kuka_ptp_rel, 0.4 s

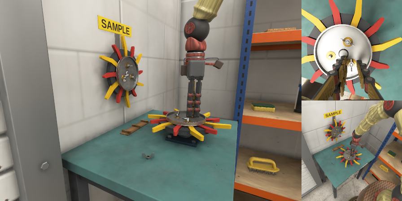R joints 24 20 39 92 0 29 -42, 518 -217 101, 0 0 -100, 31 -95 0, 24. Torso joints 317. Base. Camera 430 372 260, 39 -90 -21, -92 -39 0

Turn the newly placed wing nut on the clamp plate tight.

PTP_REL {A1 0.02, A2 -0.81, A3 -0.08, A4 0.63, A5 0.02, A6 0.33, A7 -0.03}
GRIP(34.6)
